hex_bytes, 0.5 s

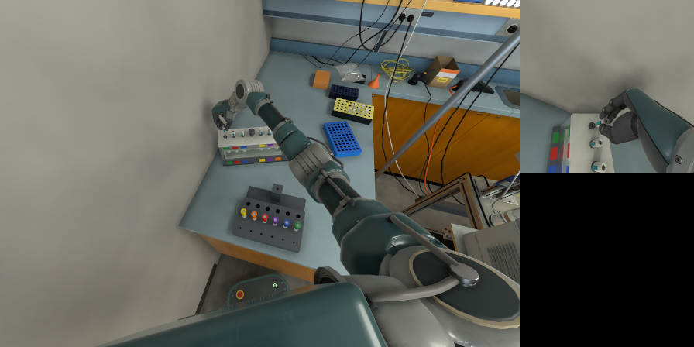R -149 555 570, -7 100 3, -90 -7 43, 5, tips 15 36 124, 24 56 126, 6 56 125, -10 42 59, -22 41 53. Base. Head -13 58. Camera 736, 0 85 53, 100 0 0

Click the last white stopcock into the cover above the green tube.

8347F08AB802809808FFF8008008008008008008008008008018007F3800800800800800800800800
